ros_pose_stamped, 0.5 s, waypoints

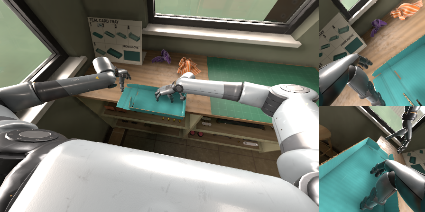R 512 45 818, 0 1 -100, 3 100 1, 82, tips 17 -3 124, 28 94 125, 6 96 124, -17 97 121. L 546 315 890, -9 0 -100, -100 -1 9, 96, tips 17 13 122, 29 -106 123, 6 -107 125, -18 -107 121. Base. Head 10 60. Camera 114 11 1422, 49 9 -87, 17 -98 0
right_pose: {position: {x: 0.5120, y: 0.0448, z: 0.8179}, orientation: {x: 0.017, y: 1.000, z: 0.006, w: 0.002}}
right_gripper: {position: 0.0818}
right_thumb: {thumb_x: 0.0167, thumb_y: -0.0032, thumb_z: 0.1240}
right_index: {index_x: 0.0279, index_y: 0.0943, index_z: 0.1254}
right_middle: {middle_x: 0.0056, middle_y: 0.0960, middle_z: 0.1240}
right_ring: {ring_x: -0.0171, ring_y: 0.0967, ring_z: 0.1210}
left_pose: {position: {x: 0.5462, y: 0.3146, z: 0.8897}, orientation: {x: 0.709, y: -0.704, z: -0.033, w: 0.032}}
left_gripper: {position: 0.0960}
left_thumb: {thumb_x: 0.0168, thumb_y: 0.0131, thumb_z: 0.1218}
left_index: {index_x: 0.0291, index_y: -0.1061, index_z: 0.1234}
left_middle: {middle_x: 0.0056, middle_y: -0.1071, middle_z: 0.1247}
left_ring: {ring_x: -0.0180, ring_y: -0.1073, ring_z: 0.1212}
base: {forward: 0.0000, left: 0.0000, turn_left: 0.000}
head: {pan: 0.175, tilt: 1.048}

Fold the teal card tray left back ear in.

right_pose: {position: {x: 0.5114, y: 0.0425, z: 0.8098}, orientation: {x: 0.017, y: 1.000, z: 0.001, w: 0.000}}
right_gripper: {position: 0.0785}
right_thumb: {thumb_x: 0.0167, thumb_y: -0.0003, thumb_z: 0.1246}
right_index: {index_x: 0.0279, index_y: 0.0937, index_z: 0.1254}
right_middle: {middle_x: 0.0056, middle_y: 0.0949, middle_z: 0.1249}
right_ring: {ring_x: -0.0170, ring_y: 0.0969, ring_z: 0.1210}
left_pose: {position: {x: 0.5634, y: 0.3136, z: 0.8694}, orientation: {x: 0.698, y: -0.695, z: -0.124, w: 0.120}}
left_thumb: {thumb_x: 0.0170, thumb_y: 0.0128, thumb_z: 0.1220}
left_index: {index_x: 0.0288, index_y: -0.1056, index_z: 0.1233}
left_middle: {middle_x: 0.0056, middle_y: -0.1072, middle_z: 0.1247}
left_ring: {ring_x: -0.0176, ring_y: -0.1073, ring_z: 0.1212}
head: {pan: 0.172, tilt: 1.046}
